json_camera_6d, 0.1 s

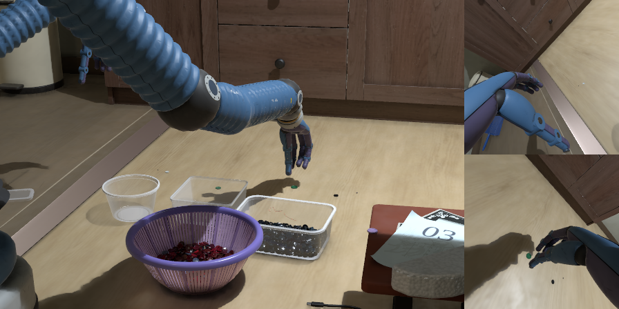R 148 37 1964, 1 95 31, 40 -29 87, 26, tips 18 36 144, 23 74 140, 6 79 133, -10 79 137. L -345 -204 1934, 2 94 34, -28 33 -90, 116, tips 15 27 139, 23 -111 142, 6 -111 142, -11 -112 137. Camera 781, -2 -94 -35
{"right": {"position": [0.148, 0.037, 1.964], "rotation": [-0.916, -0.116, 0.385, 0.402, -0.286, 0.870], "gripper": 0.026, "thumb": [0.018, 0.036, 0.144], "index": [0.023, 0.074, 0.140], "middle": [0.006, 0.079, 0.133], "ring": [-0.010, 0.079, 0.137]}, "left": {"position": [-0.345, -0.204, 1.934], "rotation": [0.960, 0.076, -0.270, -0.279, 0.334, -0.900], "gripper": 0.116, "thumb": [0.015, 0.027, 0.139], "index": [0.023, -0.111, 0.142], "middle": [0.006, -0.111, 0.142], "ring": [-0.011, -0.112, 0.137]}}

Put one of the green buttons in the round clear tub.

{"right": {"position": [0.149, 0.043, 1.970], "rotation": [-0.912, -0.125, 0.390, 0.409, -0.291, 0.865], "gripper": 0.047, "thumb": [0.015, 0.013, 0.144], "index": [0.023, 0.078, 0.142], "middle": [0.006, 0.074, 0.137], "ring": [-0.010, 0.080, 0.137]}, "left": {"position": [-0.345, -0.204, 1.934], "rotation": [0.960, 0.076, -0.270, -0.279, 0.333, -0.901], "gripper": 0.116, "thumb": [0.015, 0.027, 0.139], "index": [0.023, -0.111, 0.142], "middle": [0.006, -0.111, 0.142], "ring": [-0.011, -0.112, 0.137]}}
